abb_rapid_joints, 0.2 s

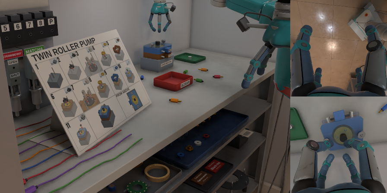R joints 90 85 -93 36 108 -96 -16, 430 -710 192, -1 0 -100, 97 -24 -1, 33, tips 0 -24 123, 23 0 123, 0 23 123, -23 0 123. L joints 88 69 -50 104 -72 112 -30, 418 280 265, 0 0 -100, 0 -100 0, 126, tips 0 73 123, 73 0 123, 0 -73 123, -73 0 123. Torso joints 407. Base. Camera 809 845 484, -18 -91 -37, -98 19 1
T_ROB_R: MoveAbsJ [90.4,84.7,-92.8,36.2,107.5,-96.1,-16.3], vmax, fine, tool0;
T_ROB_R: g_MoveTo 32.9;
T_ROB_R: Set_thumb [0.0,-23.6,122.8];
T_ROB_R: Set_index [23.3,0.0,122.9];
T_ROB_R: Set_middle [0.0,22.8,123.0];
T_ROB_R: Set_ring [-23.4,0.0,122.8];
T_ROB_L: MoveAbsJ [87.9,69.0,-49.6,104.5,-71.7,112.0,-29.8], vmax, fine, tool0;
T_ROB_L: g_MoveTo 126.1;
T_ROB_L: Set_thumb [0.0,72.7,123.1];
T_ROB_L: Set_index [72.8,0.0,123.1];
T_ROB_L: Set_middle [0.0,-72.8,123.1];
T_ROB_L: Set_ring [-72.8,0.0,123.1];
Set_torso [406.8];
Set_base [0.0,0.0,0.0];

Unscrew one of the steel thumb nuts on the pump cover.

T_ROB_R: MoveAbsJ [89.3,85.6,-92.0,36.6,107.5,-95.4,6.1], vmax, fine, tool0;
T_ROB_R: g_MoveTo 34.1;
T_ROB_R: Set_thumb [0.0,-24.4,122.7];
T_ROB_R: Set_index [24.7,0.0,123.2];
T_ROB_R: Set_middle [0.0,24.7,123.2];
T_ROB_R: Set_ring [-24.7,0.0,123.2];
